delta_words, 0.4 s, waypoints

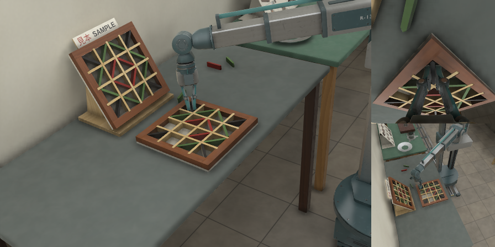R -61 879 1421, 3 98 -21, 99 0 13, 7. Camera 910, -5 56 83, 100 9 0

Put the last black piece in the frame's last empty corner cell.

R down 2 tipaway 0 open 15
